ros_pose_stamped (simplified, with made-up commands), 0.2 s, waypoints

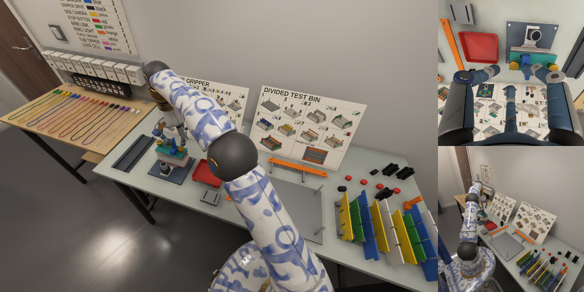R 403 482 995, 2 -4 -100, 45 89 -3, 44, tips 0 -30 147, 26 15 147, -26 15 146. Base. Camera 14 177 1477, 63 22 -75, 33 -94 0
pose: {position: {x: 0.4035, y: 0.4818, z: 0.9950}, orientation: {x: 0.233, y: 0.972, z: -0.017, w: 0.012}}
gripper: {position: 0.0443}
thumb: {thumb_x: 0.0000, thumb_y: -0.0302, thumb_z: 0.1465}
index: {index_x: 0.0262, index_y: 0.0151, index_z: 0.1465}
middle: {middle_x: -0.0261, middle_y: 0.0148, middle_z: 0.1464}
base: {forward: 0.0000, left: 0.0000, turn_left: 0.000}

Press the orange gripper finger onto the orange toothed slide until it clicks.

pose: {position: {x: 0.4035, y: 0.4823, z: 0.9948}, orientation: {x: 0.233, y: 0.972, z: -0.017, w: 0.012}}
gripper: {position: 0.0446}
thumb: {thumb_x: 0.0000, thumb_y: -0.0302, thumb_z: 0.1463}
index: {index_x: 0.0262, index_y: 0.0159, index_z: 0.1464}
middle: {middle_x: -0.0266, middle_y: 0.0152, middle_z: 0.1465}
base: {forward: 0.0000, left: -0.0218, turn_left: 0.000}
